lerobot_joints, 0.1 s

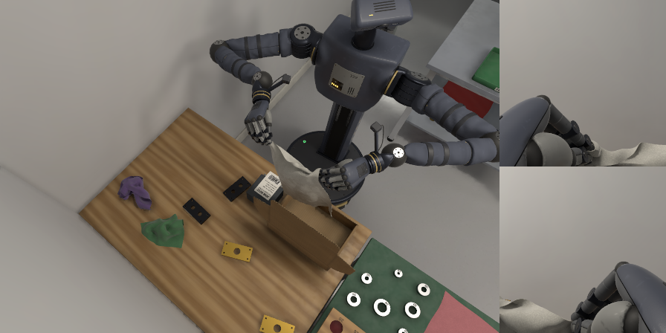R joints 78 56 -62 129 29 -46 97, 543 -77 446, 49 70 -53, 78 -7 62, 0, tips 13 42 125, 18 50 125, 5 48 126, -13 47 121, -27 49 110. L joints 117 66 -107 122 29 -19 115, 560 124 453, 39 -76 -51, -82 -3 -57, 0, tips 11 -46 124, 21 -50 126, 3 -51 127, -12 -47 122, -28 -48 109. Torso joints 729. Base. Camera 1016 226 1386, -34 -29 -89, -56 82 -5
{"right_j1.pos": 78.1, "right_j2.pos": 56.4, "right_j3.pos": -62.2, "right_j4.pos": 129.4, "right_j5.pos": 28.9, "right_j6.pos": -45.9, "right_j7.pos": 97.2, "right_grip.pos": 0, "right_thumb_x.pos": 13.0, "right_thumb_y.pos": 42.0, "right_thumb_z.pos": 124.6, "right_index_x.pos": 18.0, "right_index_y.pos": 50.4, "right_index_z.pos": 125.4, "right_middle_x.pos": 4.5, "right_middle_y.pos": 47.8, "right_middle_z.pos": 125.9, "right_ring_x.pos": -12.6, "right_ring_y.pos": 47.2, "right_ring_z.pos": 121.2, "right_little_x.pos": -27.5, "right_little_y.pos": 49.1, "right_little_z.pos": 109.6, "left_j1.pos": 117.4, "left_j2.pos": 66.0, "left_j3.pos": -107.2, "left_j4.pos": 121.8, "left_j5.pos": 28.6, "left_j6.pos": -18.7, "left_j7.pos": 115.1, "left_grip.pos": 0, "left_thumb_x.pos": 11.4, "left_thumb_y.pos": -46.2, "left_thumb_z.pos": 124.3, "left_index_x.pos": 20.9, "left_index_y.pos": -50.5, "left_index_z.pos": 125.7, "left_middle_x.pos": 2.8, "left_middle_y.pos": -51.5, "left_middle_z.pos": 126.9, "left_ring_x.pos": -12.4, "left_ring_y.pos": -47.3, "left_ring_z.pos": 121.8, "left_little_x.pos": -27.9, "left_little_y.pos": -48.5, "left_little_z.pos": 109.2, "t1.pos": 728.9, "forward.pos": 0.0, "left.pos": 0.0, "turn_left.pos": 0.0}

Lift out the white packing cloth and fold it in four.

{"right_j1.pos": 79.2, "right_j2.pos": 56.9, "right_j3.pos": -62.5, "right_j4.pos": 129.2, "right_j5.pos": 29.6, "right_j6.pos": -45.5, "right_j7.pos": 95.1, "right_grip.pos": 0, "right_thumb_x.pos": 17.7, "right_thumb_y.pos": 69.0, "right_thumb_z.pos": 112.0, "right_index_x.pos": 19.7, "right_index_y.pos": 34.2, "right_index_z.pos": 118.6, "right_middle_x.pos": 5.0, "right_middle_y.pos": 39.3, "right_middle_z.pos": 121.4, "right_ring_x.pos": -12.6, "right_ring_y.pos": 47.1, "right_ring_z.pos": 121.2, "right_little_x.pos": -27.4, "right_little_y.pos": 49.0, "right_little_z.pos": 109.5, "left_j1.pos": 118.1, "left_j2.pos": 66.6, "left_j3.pos": -108.5, "left_j4.pos": 121.2, "left_j5.pos": 27.0, "left_j6.pos": -15.4, "left_j7.pos": 110.8, "left_grip.pos": 0, "left_thumb_x.pos": 18.4, "left_thumb_y.pos": -72.7, "left_thumb_z.pos": 112.7, "left_index_x.pos": 19.3, "left_index_y.pos": -32.9, "left_index_z.pos": 117.8, "left_middle_x.pos": 5.0, "left_middle_y.pos": -41.5, "left_middle_z.pos": 121.6, "left_ring_x.pos": -12.4, "left_ring_y.pos": -47.8, "left_ring_z.pos": 121.7, "left_little_x.pos": -27.9, "left_little_y.pos": -48.5, "left_little_z.pos": 109.2, "t1.pos": 728.8, "forward.pos": 0.0, "left.pos": 0.0, "turn_left.pos": 0.0}
